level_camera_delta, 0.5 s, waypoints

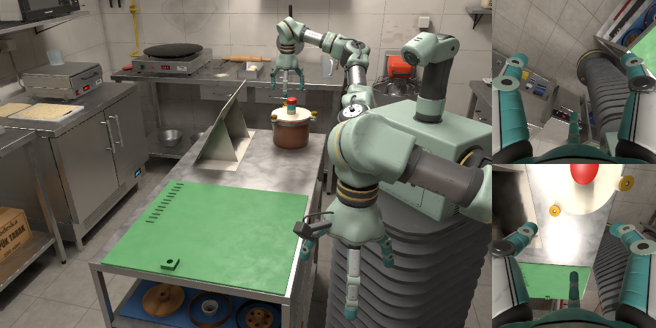R 152 492 1598, -1 100 0, 77 1 -64, 119, tips 0 -68 147, 58 33 147, -58 34 147. L 156 476 507, 0 100 -1, -77 0 63, 142, tips 0 82 146, 71 -41 147, -71 -41 147. Base. Camera 779, -1 46 89, 100 3 0

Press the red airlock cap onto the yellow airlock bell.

R496498487499500500501t500500500i501500500m499500500 L500500500i500500500m501500500 B500500500
